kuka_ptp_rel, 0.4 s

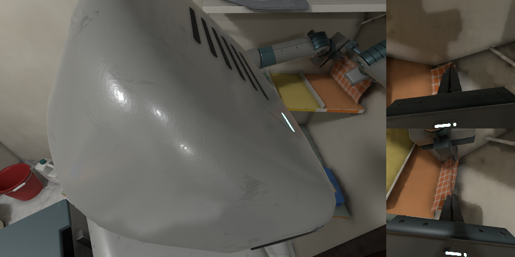R joints 101 0 -94 56 55 -55 0, 927 96 478, 82 17 -54, 56 -42 72, 3. L joints 90 22 -76 48 47 -39 112, 1039 249 474, 92 -4 -39, 36 -27 89, 3. Torso joints 765. Base. Camera 42 -92 834, 36 61 -71, 85 -53 -3

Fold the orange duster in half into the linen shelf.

R: PTP_REL {A1 0.04, A2 0.10, A3 0.02, A4 0.14, A5 0.01, A6 -0.05, A7 0.01}
R: GRIP(2.1)
L: PTP_REL {A1 -0.07, A2 0.15, A3 0.03, A4 0.52, A5 -0.35, A6 -0.23, A7 0.42}
L: GRIP(1.2)
